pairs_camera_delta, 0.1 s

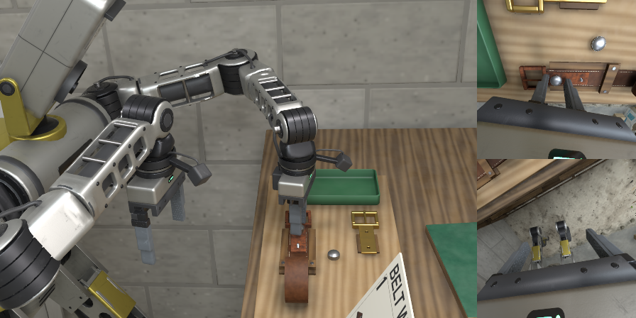R -120 121 1041, 6 87 48, -31 48 -82, 110. L 116 123 1247, 6 87 48, -30 47 -83, 30. Camera 764, -6 -87 -48

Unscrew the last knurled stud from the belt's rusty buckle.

R: position x=+0 y=+0 z=+0 | L: position x=+0 y=+2 z=+1 rotation rx=+1.7 ry=+24.9 rz=+13.8
